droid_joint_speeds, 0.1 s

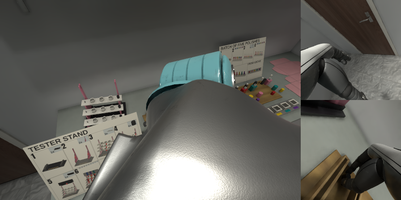R joints -26 10 30 92 -5 -42 26, 190 -544 25, -15 -15 -98, 71 -71 0, 3, tips 15 33 124, 16 58 125, 7 44 66. L joints 75 43 -36 119 61 -115 51, 443 235 552, 0 0 -100, -100 0 0, 96, tips 15 12 123, 21 -106 124, 4 -106 125. Torso joints 496. Base. Head -71 50. Camera 47 -73 750, 21 -61 -76, -95 -32 0

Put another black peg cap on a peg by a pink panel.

[-0.22, 0.17, -0.12, 0.37, 0.09, -0.28, 0.22, 1.00, 0.000, 0.000, 0.000, 0.000, 0.000, 0.000, 0.001, 0.011, -0.023, 0.01, 0.00, 0.00, 0.00, 0.01, -0.01, 0.00, 0.00, 0.000, 0.000, 0.000, 0.000, 0.000, 0.000, 0.000, 0.000, 0.000, -0.003, 0.000, 0.000, 0.00, 0.00, 0.00]
